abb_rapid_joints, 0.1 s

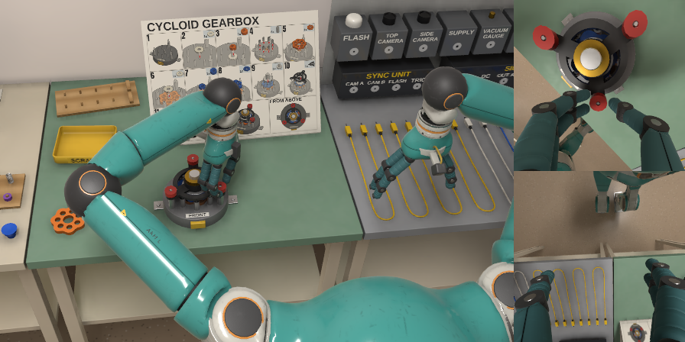R joints 139 66 -47 117 131 -115 7, 346 -136 205, 0 0 -100, 0 100 0, 126, tips 0 -75 146, 12 74 147, -12 74 147. L joints 141 79 -85 106 -67 97 18, 491 221 91, -2 2 -100, 77 -64 -3, 26, tips 0 22 146, 12 -21 147, -12 -21 146. Torso joints 280. Base. Camera -418 302 1081, 68 -12 -72, -13 -99 4
T_ROB_R: MoveAbsJ [138.7,66.4,-47.3,117.0,130.9,-115.2,6.5], vmax, fine, tool0;
T_ROB_R: g_MoveTo 126.1;
T_ROB_R: Set_thumb [0.0,-74.9,145.6];
T_ROB_R: Set_index [11.5,73.6,146.7];
T_ROB_R: Set_middle [-11.5,73.6,146.7];
T_ROB_L: MoveAbsJ [141.2,79.4,-85.3,106.1,-67.1,97.1,17.8], vmax, fine, tool0;
T_ROB_L: g_MoveTo 25.8;
T_ROB_L: Set_thumb [0.0,21.9,145.6];
T_ROB_L: Set_index [11.5,-20.9,146.9];
T_ROB_L: Set_middle [-11.5,-21.2,146.4];
Set_torso [280.0];
Set_base [0.0,0.0,0.0];

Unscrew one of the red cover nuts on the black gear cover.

T_ROB_L: MoveAbsJ [138.3,79.1,-81.2,106.7,-68.5,98.9,-9.9], vmax, fine, tool0;
T_ROB_L: g_MoveTo 26.3;
T_ROB_L: Set_thumb [0.0,21.2,145.6];
T_ROB_L: Set_index [11.5,-21.0,146.8];
T_ROB_L: Set_middle [-11.5,-21.4,146.4];
